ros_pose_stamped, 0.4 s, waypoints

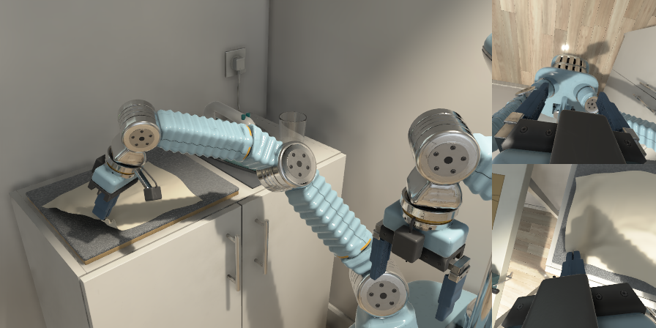R 509 -584 886, 26 -38 -89, -90 -42 -9, 2. L 312 -20 957, 0 0 -100, 0 -100 0, 94. Camera 816 200 1428, -58 -66 -48, -75 66 0
right_pose: {position: {x: 0.5091, y: -0.5843, z: 0.8861}, orientation: {x: 0.814, y: -0.530, z: 0.221, w: 0.091}}
right_gripper: {position: 0.0017}
left_pose: {position: {x: 0.3122, y: -0.0198, z: 0.9567}, orientation: {x: -1.000, y: 0.000, z: 0.001, w: 0.001}}
left_gripper: {position: 0.0940}

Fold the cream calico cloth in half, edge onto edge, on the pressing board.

right_pose: {position: {x: 0.4412, y: -0.5919, z: 0.9309}, orientation: {x: 0.726, y: -0.643, z: 0.241, w: 0.044}}
right_gripper: {position: 0.0000}
left_pose: {position: {x: 0.3122, y: -0.0198, z: 0.9566}, orientation: {x: -1.000, y: 0.000, z: 0.001, w: 0.000}}
